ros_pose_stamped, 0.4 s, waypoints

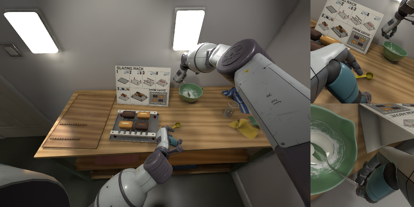R 980 -68 131, 71 -28 -65, -29 73 -62, 0, tips 23 46 153, 34 68 154, 10 66 155. L 445 -43 123, 49 -59 -64, -77 -63 0, 30, tips 21 -23 153, 22 -93 154, 9 -54 93. Base. Camera 110 13 726, 67 12 -73, 17 -99 0
right_pose: {position: {x: 0.9805, y: -0.0677, z: 0.1314}, orientation: {x: -0.264, y: 0.870, z: -0.259, w: 0.327}}
right_gripper: {position: 0.0001}
right_thumb: {thumb_x: 0.0230, thumb_y: 0.0464, thumb_z: 0.1529}
right_index: {index_x: 0.0344, index_y: 0.0676, index_z: 0.1542}
right_middle: {middle_x: 0.0104, middle_y: 0.0661, middle_z: 0.1547}
left_pose: {position: {x: 0.4445, y: -0.0435, z: 0.1228}, orientation: {x: 0.818, y: -0.388, z: 0.383, w: 0.181}}
left_gripper: {position: 0.0299}
left_thumb: {thumb_x: 0.0214, thumb_y: -0.0234, thumb_z: 0.1531}
left_index: {index_x: 0.0220, index_y: -0.0929, index_z: 0.1542}
left_middle: {middle_x: 0.0090, middle_y: -0.0544, middle_z: 0.0928}
base: {forward: 0.0000, left: 0.0000, turn_left: 0.000}

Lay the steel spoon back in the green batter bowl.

right_pose: {position: {x: 0.9811, y: -0.0679, z: 0.1316}, orientation: {x: -0.265, y: 0.869, z: -0.258, w: 0.328}}
right_gripper: {position: 0.0110}
right_thumb: {thumb_x: 0.0225, thumb_y: 0.0397, thumb_z: 0.1525}
right_index: {index_x: 0.0344, index_y: 0.0759, index_z: 0.1539}
right_middle: {middle_x: 0.0103, middle_y: 0.0753, middle_z: 0.1542}
left_pose: {position: {x: 0.4449, y: -0.0436, z: 0.1231}, orientation: {x: 0.818, y: -0.388, z: 0.383, w: 0.181}}
left_gripper: {position: 0.0298}
left_thumb: {thumb_x: 0.0212, thumb_y: -0.0233, thumb_z: 0.1532}
left_index: {index_x: 0.0221, index_y: -0.0921, index_z: 0.1542}
left_middle: {middle_x: 0.0090, middle_y: -0.0544, middle_z: 0.0922}
base: {forward: 0.0000, left: -0.0001, turn_left: 0.000}
